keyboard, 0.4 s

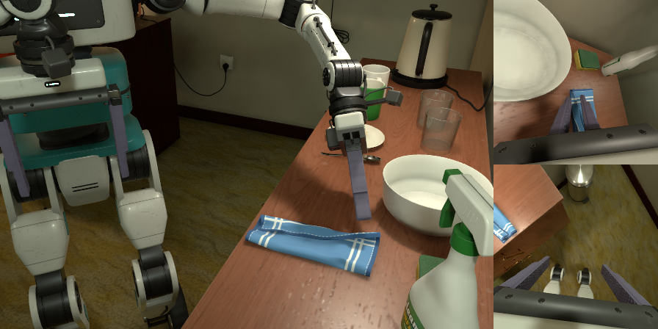R -253 349 550, 0 100 0, -93 0 -37, 128. L 206 469 622, 9 72 -68, -29 -64 -71, 22. Camera 1315, 0 51 86, 100 0 0

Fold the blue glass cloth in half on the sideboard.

L> a6 r21 w9
